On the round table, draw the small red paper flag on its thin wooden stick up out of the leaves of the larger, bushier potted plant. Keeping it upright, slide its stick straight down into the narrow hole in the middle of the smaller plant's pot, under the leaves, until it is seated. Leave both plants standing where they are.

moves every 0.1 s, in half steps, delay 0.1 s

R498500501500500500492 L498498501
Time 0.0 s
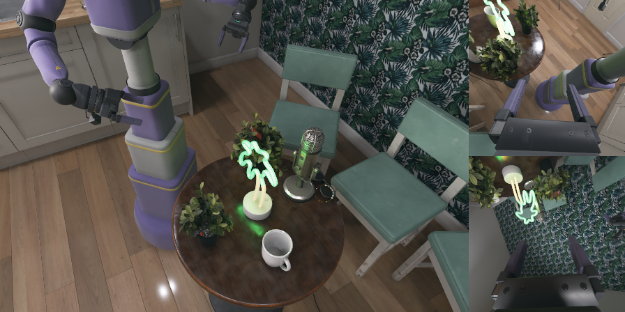C548 R438636409587546517489484598068e370591444 L496633492466557425406486532068e459597542

R505494504501502502500
R516484506504504502483
R534472512508508505500
R553456521514512508491
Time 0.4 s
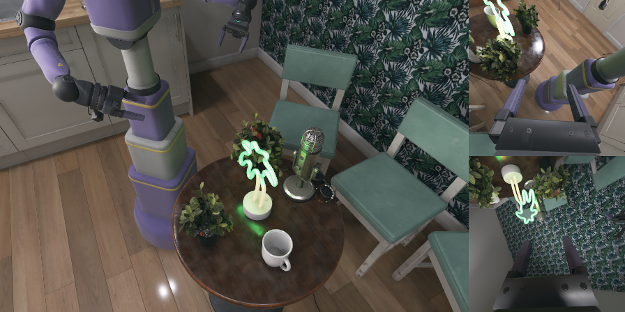C548 R442633410587547516493481598051e370591445 L496633492466557425406486532068e459597542

R569446527518514510500
R579442531519516512492e520518490
R583442530519518512500e541536498 L497500499
R585442529518520510491
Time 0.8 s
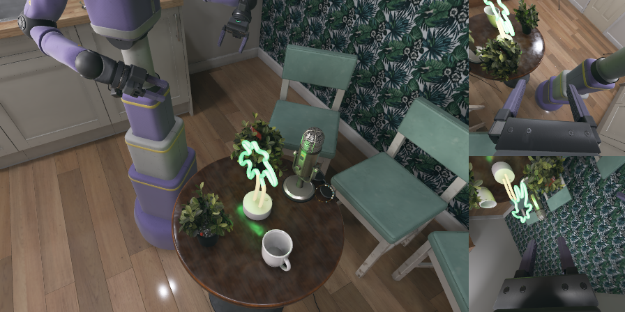C548 R459621416584553513507467594034e374594443 L496633492466557425406486532068e459597542

R586444531518522510500
R586448531518522510492
R586450531518520510500
R586452531520520509492
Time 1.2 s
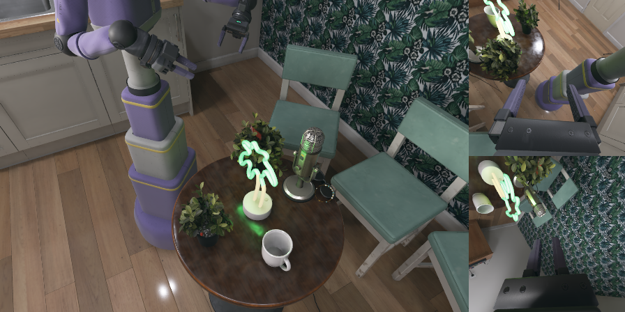C548 R479610423581558507524456586017e396605444 L496633492466557425406486532068e459597542

R580458530517520508500
R574462527513518506500e596504487
R569464527513516506500e566490395
R573468530516518506500e570464330
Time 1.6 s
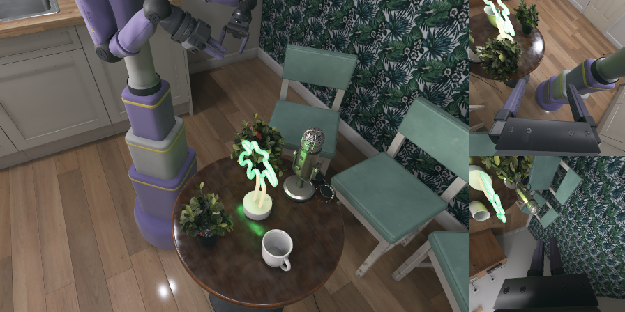C548 R498601429579562503539448576009e417606435 L497634492466556425406486532068e459597542

R580474525517520508500e597440361
R583478523516522506500e607438430
R581478527513520506500e598446479
R560482524510514505500e571458500
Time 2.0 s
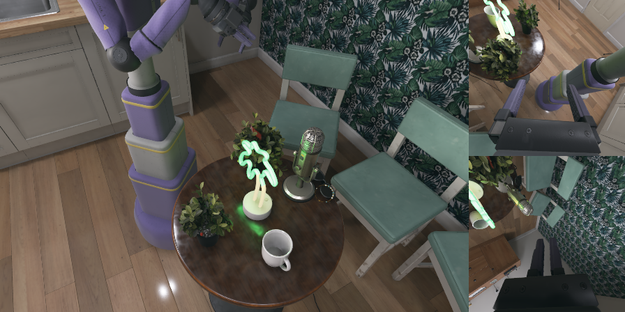C548 R517596435575566497553443562009e438594416 L497634491466557425406486532068e459598543

R535488518508508502500e543474504
R513496509506504501500e521488503
hold
hold
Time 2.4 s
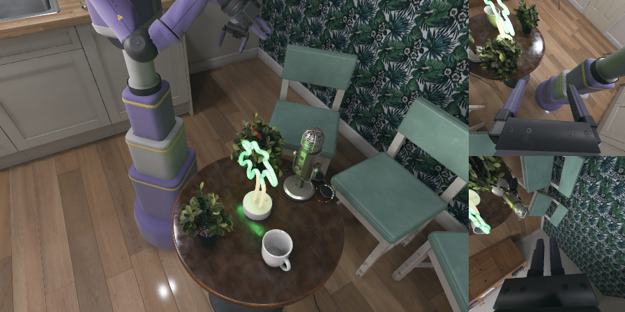C548 R522594437574567496557441558009e444591417 L496633492466556425406486532068e459597543

hold
hold
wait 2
R494498499
hold
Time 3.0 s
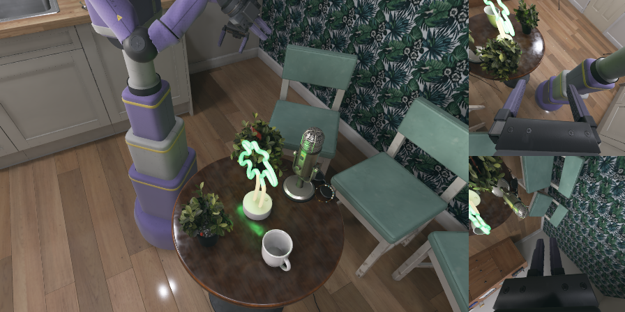C548 R522594437574567496557441558009e444591417 L496634492466556425406486532068e459597543

hold
hold
R496500498 L497500499
R496508498e502508499 L497506499e505508497
R496518500e503518501 L497516499e505518497
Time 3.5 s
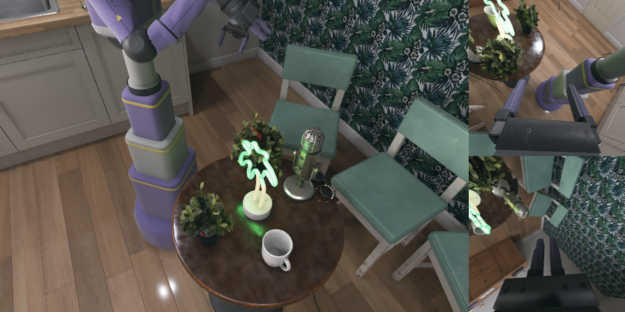C548 R522595437574567496556441558009e443592416 L497634492466556425406486532068e459598543

R496526500e503528501 L497526499e506528498
R497536499e503536501 L497536499e505536497
R497544499e500542500 L497544499e505540497
R497548499e498544501 L496548498e506540494
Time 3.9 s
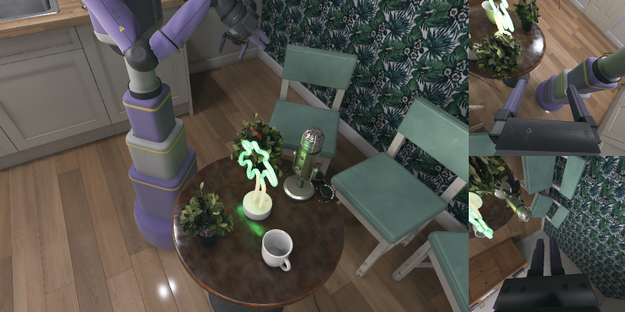C548 R522604437574567496556441558009e443600416 L497643492466556425406486532068e459606543

R496544498e500540500 L496544498e505540497
R496538498e503538498 L496538500e505540497
R497538499e504538500 L496538500e505540497
R497540499e503540501 L497540499e505540497
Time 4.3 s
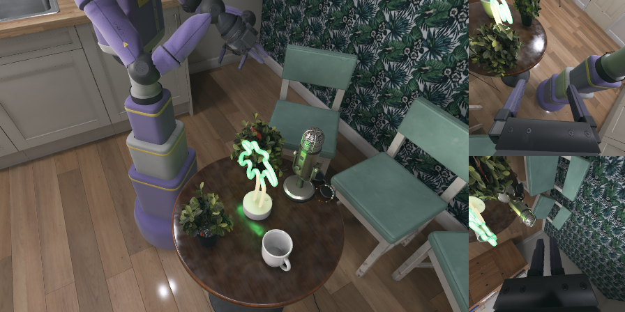C548 R522613437574567496556441558009e443609416 L496652492466556425406486532068e459615542

R497540499e503540501 L497540499e506540498
R496538498e504538500 L497538499e506540498
R496538498e503538498 L497538499e505540497
R497536499e504538500 L497536499e506540498
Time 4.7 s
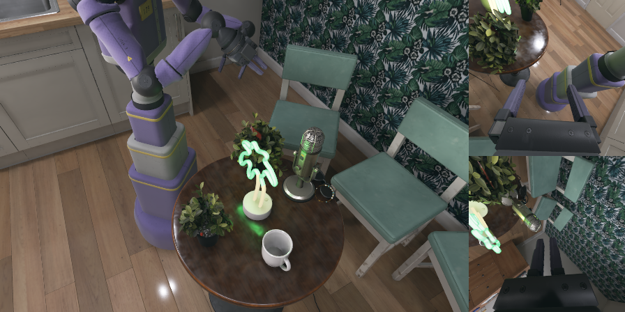C548 R522623437574567496557441558009e443618416 L496662492466556425406486532068e459624543

R497538499e504540500 L496538498e506540498
R497540499e503540498 L496540498e505540497
R497538499e504538500 L497536499e505540497
R496536498e504538500 L497536499e504538500
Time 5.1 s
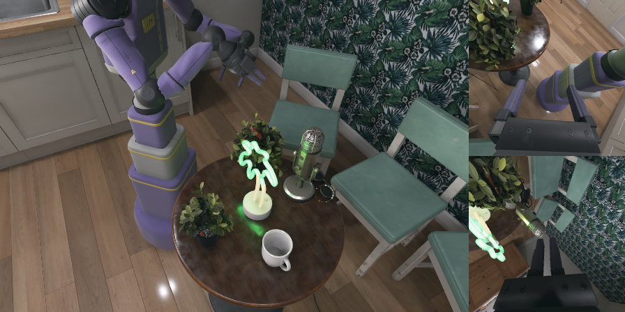C548 R522631437574567496557441558009e444627416 L496670492466556425406486532068e459633543

R496536498e503538498 L497536499e504538500
R497540499e503538498 L497538499e505540497
R497540499e504540500 L497538499e505540497
R497538499e504540500 L497538499e504540500
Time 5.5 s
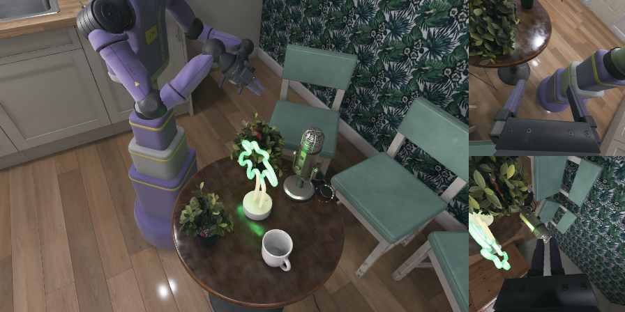C548 R522640437574567496557441558009e444636415 L496679492466556425406486532068e459642543

R497536499e506538498 L497538499e504540500
R497534499e506538498 L497536499e504540500
R497528499e508536497 L497528499e504538502
R497520499e509528499 L497518499e505530504
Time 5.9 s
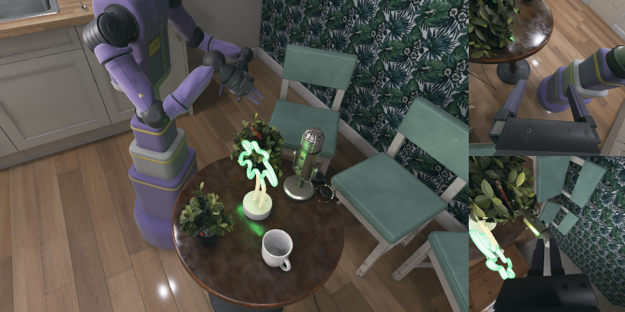C548 R522648437574567496556441558009e445645415 L496687492466556425406486532068e459651544

Re506514498 L497508499e506514501
hold
hold
hold
hold
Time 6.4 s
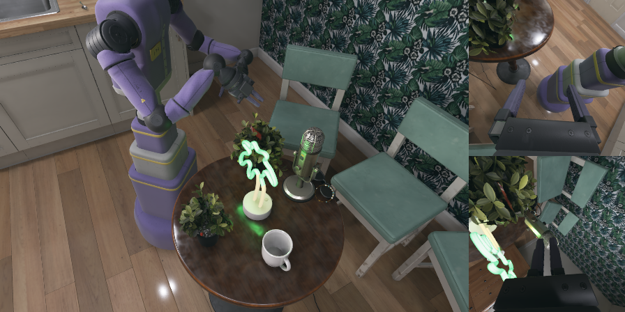C548 R522649437574567496556441558009e445646414 L496688492466556425406486532068e459652545

R497504499500500507500
R497508499498500515500e520482494
R498514497497502525500e529468486
R498518494497502533500e538456485
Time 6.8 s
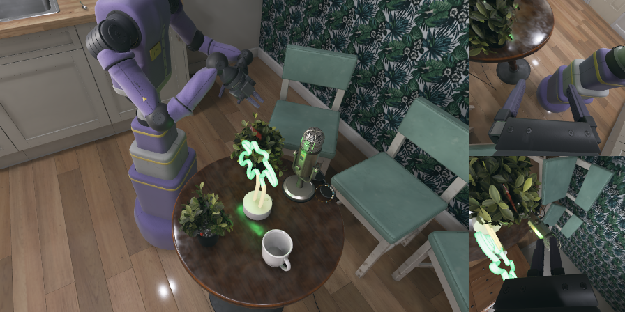C548 R522651437566575495563449558009e449643413 L496688492466556425406486532068e459652545

R498520494497502537500e540452489
R496518493498502539500e540452496
R496518493498500539500e539450502
R497518495496500538500e539452509
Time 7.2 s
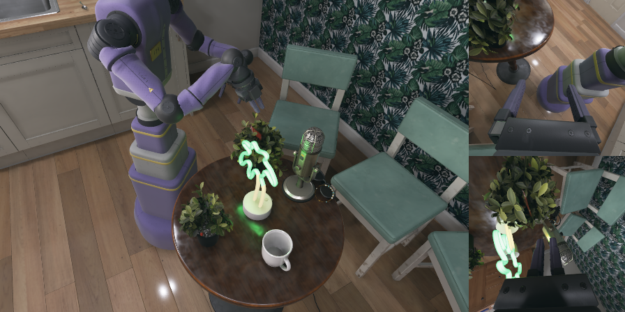C548 R522656435541591493576470558009e457632411 L496688492466556425406486532068e459652545

R498518494496502538500e538460523
R498520494496502535500
R497524495497500533500
R497528495498500527500
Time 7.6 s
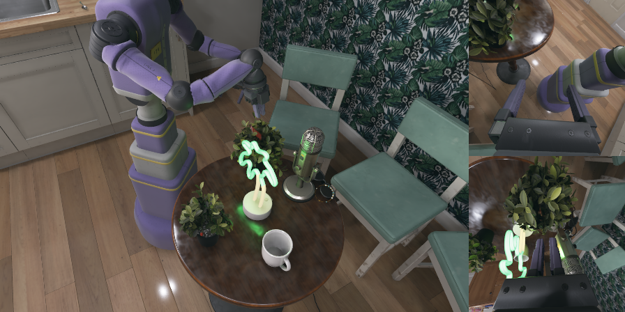C548 R522661434514599491581494558009e465625417 L496688492466556425406486532068e459653545

R496538498498502515500
R496548498
R496542498
R494528499
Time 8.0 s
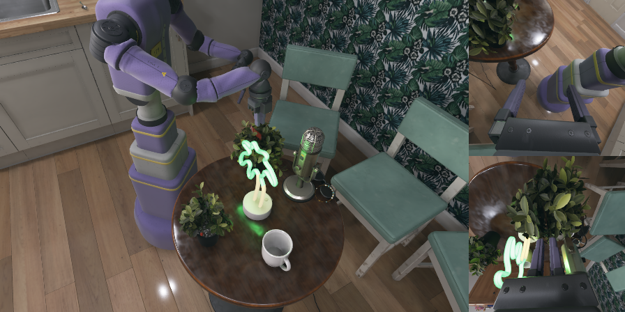C548 R523671434507599490582500557009e466627421 L496688492466556425406486532068e459653545

R494514499
hold
hold
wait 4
R494496499
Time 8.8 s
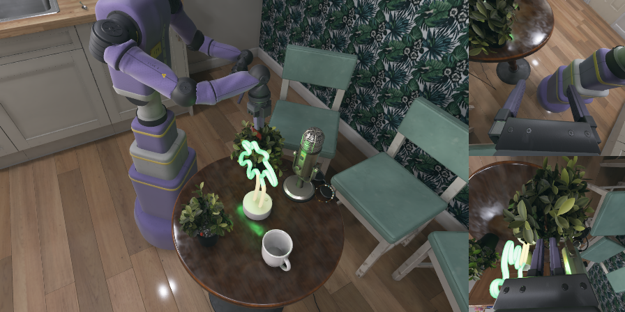C548 R522673434507599490582500557009e465628421 L496688492466556425406486532068e459653545

hold
hold
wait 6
R497504499
R497510499502498499500
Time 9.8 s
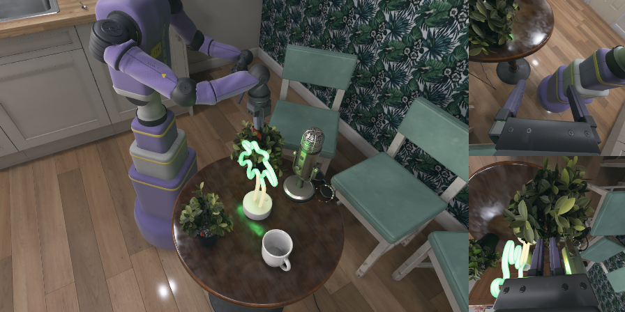C548 R523673434507599490582500557009e465628421 L496688492466556425406486532068e459653545

R497516499
R496520498
R496522500
R496520500
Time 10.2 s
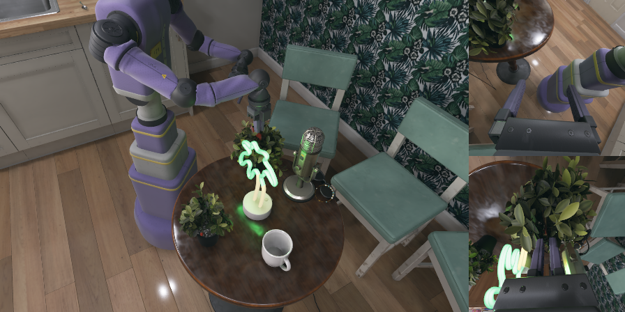C548 R523677434507599490582500558009e465629422 L496688492466556425406486532068e459653545

R496516498
R496510498
R494504499
hold
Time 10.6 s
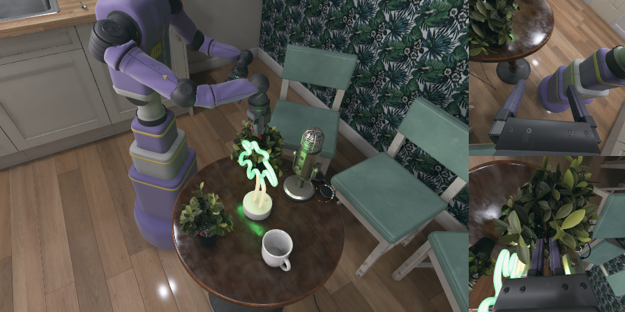C548 R523680434507599490582499558009e465630423 L496688492466556425406486532068e459653545

hold
R497498499500500500491
hold
R494498499
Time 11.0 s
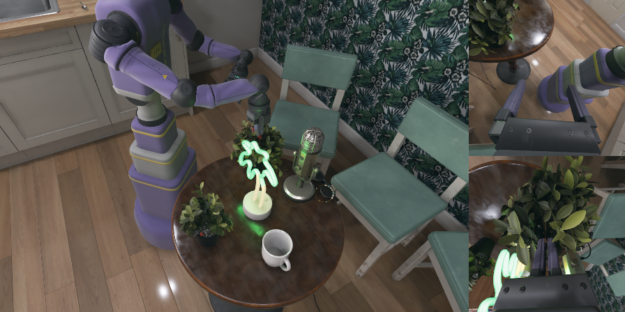C548 R523680434507599490582500558002e465630423 L496688492466556425406486532068e459653545

hold
hold
hold
R497492499
R497484499
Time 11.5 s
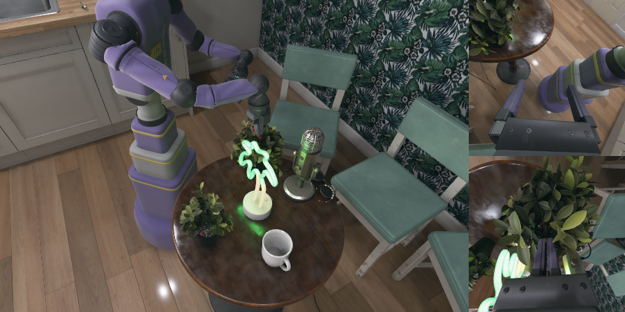C548 R523680434507599490582500558002e465630423 L496688492466556425406486532068e459653545

R494470499
R494452499
R496428498
R497410499
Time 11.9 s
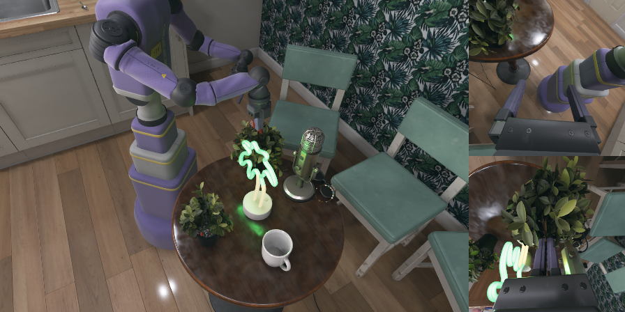C548 R523669434508599490582499558002e466626420 L496688492466556425406486532068e459653545

R496400500501500502500
R494394499501496502500e518436491
R496396498500484500500e519422488
R497402499500468500500e512418490
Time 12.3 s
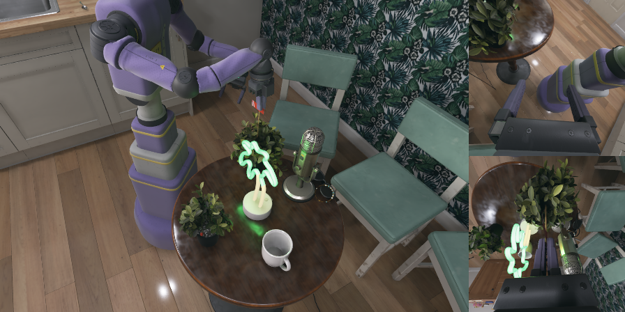C548 R523647434508599491578499562002e468614417 L496688492466556425406486532068e459652545

R497408499501452502500e507416493
R494412499501442502500e502424496
R479424489500440500500e488436477
R459440481500438500500e472444459
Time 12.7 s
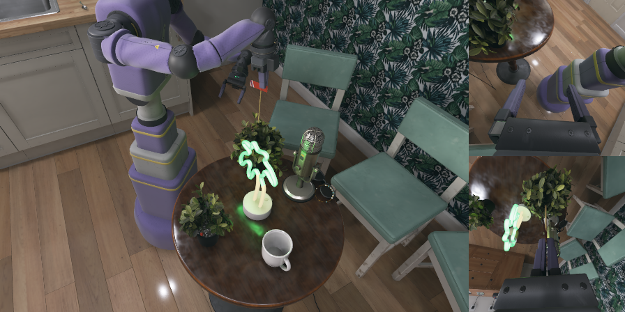C548 R521628434510599494547500588002e467597413 L497688492466556425406486532068e459652545

R439462470501438502500e458464441
R425482464501438502500e448482433
R421492465501438502500e446494437
R421498465502438503500
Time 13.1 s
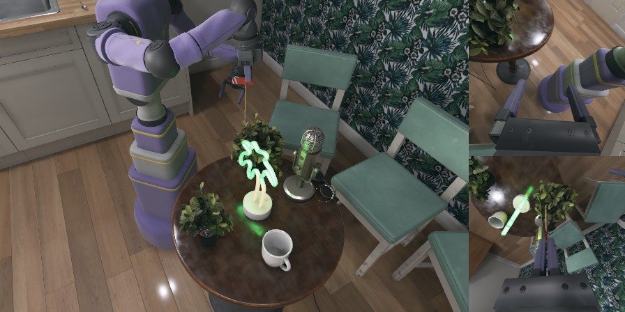C548 R507622427512599500500500600002e455592398 L496688492466556425406486532068e459653545

R423502464500438504500
R425502460499438503500
R428502453501438502500
R433502446499438503500
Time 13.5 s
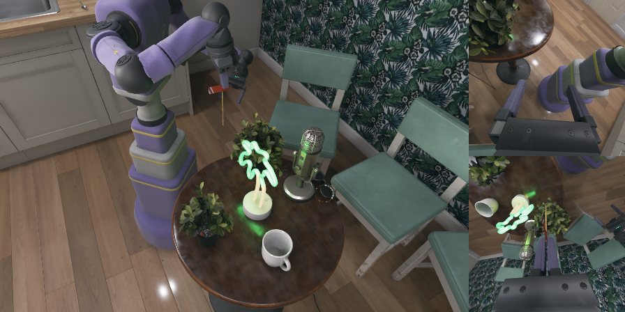C548 R491623418510599505454500589002e441595388 L496688492466556425406486532068e459653545

R443502436498438501500
R453504430498438501500
R465504425498438501500
R476504421498438501500
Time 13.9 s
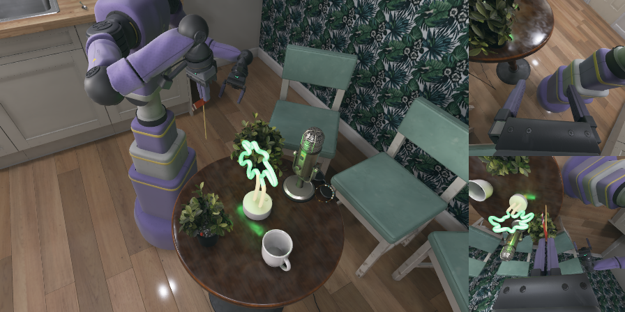C548 R480623403506599509418500557002e428598383 L496688492466556425406486532068e459653545

R486504419498438501500
R495504418498438501500
R503506418497440499500
R504508417497438499500
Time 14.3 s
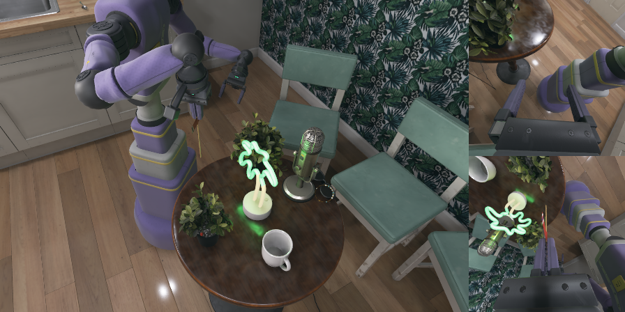C548 R479624385501599511401500513002e426598382 L496688491466557425406486532068e459653545

R503508418496438500500
R504512420494440499500e528486511
R503524430497444499500e528486511
R501530445497450499500
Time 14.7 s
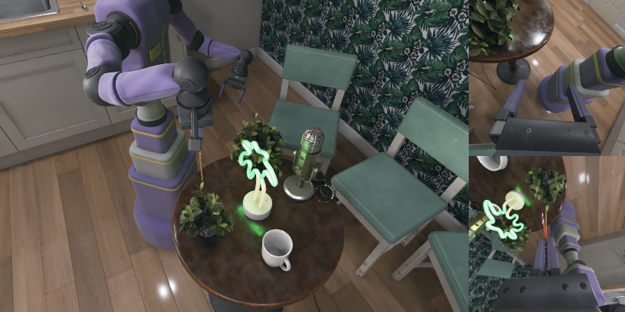C548 R480627368497599511405501468002e431596384 L496688491466557425406486532068e459652545

R499530468496464500500
R497524488496478500500
R497512499
hold
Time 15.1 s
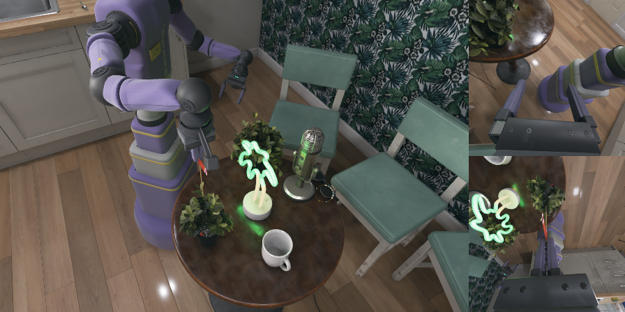C548 R480632363495600508413500451002e433598384 L496688491466557425406486532068e459652545

R498500504500500500500
hold
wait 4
R497498507
R498498508
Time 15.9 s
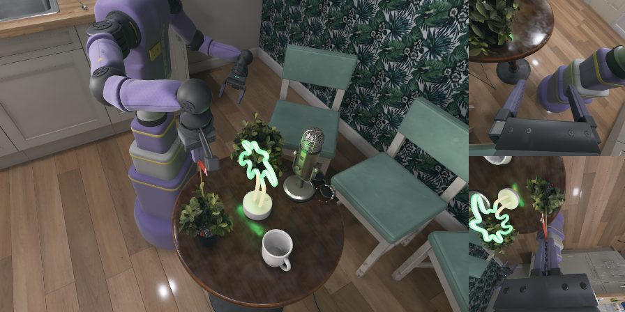C548 R480633363495600508413500451002e433598384 L496688491466557425406486532068e459652544

hold
hold
R498512501
R500528500502498499500
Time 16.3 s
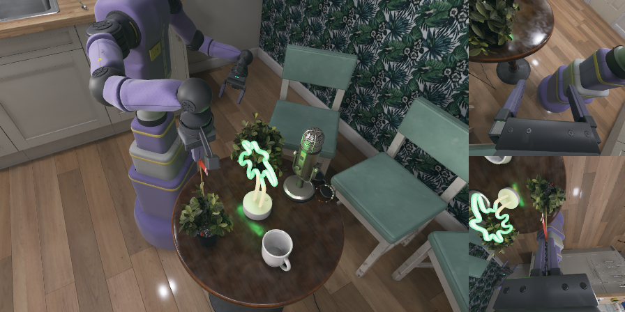C548 R480634363495600508413500450002e433598384 L496688491466557425406486532068e459652544

R502550499503498501500
R502568496503498501500
R501574497
R498576501
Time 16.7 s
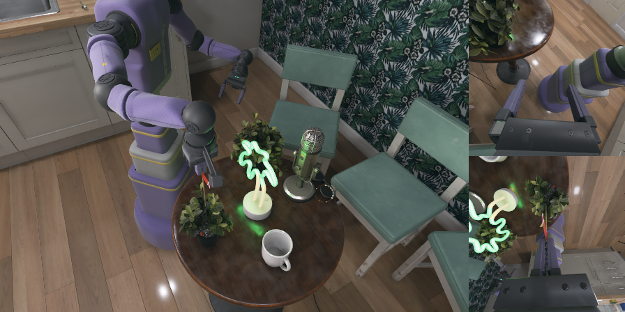C548 R481648362494599510414500449002e434603384 L496688491466557425406486532068e459652544

R496576505
R496572505
R498554504
R499534503500498500500
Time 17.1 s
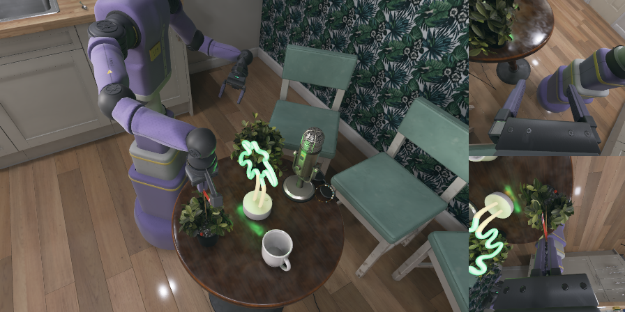C548 R481664362495599510414501449002e434610385 L496688491466557425406486532068e459652545

R498516504
hold
hold
R497496502
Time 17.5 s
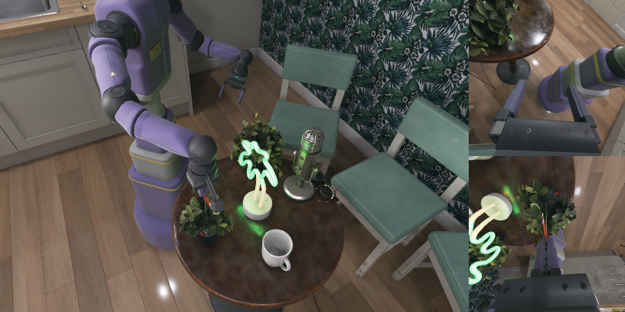C548 R481666362494599510414501448002e435610385 L496688491466557425406486532068e459652545

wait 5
R497500502
R496502500
R496506500
R497508502
